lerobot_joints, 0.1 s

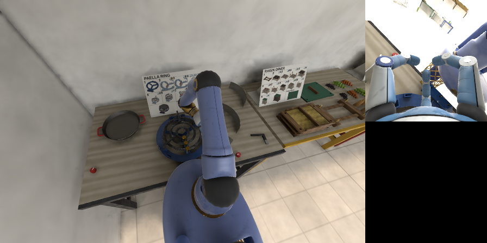R joints 10 57 12 96 -35 109 -100, 325 -133 199, -87 -47 -16, -48 88 4, 28, tips 0 -22 133, 19 11 132, -18 11 132. Torso joints 593. Base. Camera 11 132 808, 57 -15 -81, -25 -97 0
{"j1.pos": 10.4, "j2.pos": 57.3, "j3.pos": 11.6, "j4.pos": 95.7, "j5.pos": -35.4, "j6.pos": 108.9, "j7.pos": -99.8, "grip.pos": 19, "thumb_x.pos": 0.0, "thumb_y.pos": -22.3, "thumb_z.pos": 132.7, "index_x.pos": 18.6, "index_y.pos": 11.1, "index_z.pos": 132.5, "middle_x.pos": -18.4, "middle_y.pos": 11.1, "middle_z.pos": 132.1, "t1.pos": 593.3, "forward.pos": 0.0, "left.pos": 0.0, "turn_left.pos": 0.0}

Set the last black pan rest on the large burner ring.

{"j1.pos": 10.3, "j2.pos": 57.3, "j3.pos": 11.6, "j4.pos": 95.7, "j5.pos": -35.4, "j6.pos": 108.9, "j7.pos": -99.7, "grip.pos": 20, "thumb_x.pos": 0.0, "thumb_y.pos": -22.8, "thumb_z.pos": 132.8, "index_x.pos": 18.7, "index_y.pos": 11.1, "index_z.pos": 132.4, "middle_x.pos": -18.7, "middle_y.pos": 11.1, "middle_z.pos": 132.2, "t1.pos": 593.3, "forward.pos": -18.5, "left.pos": -43.3, "turn_left.pos": 0.0}
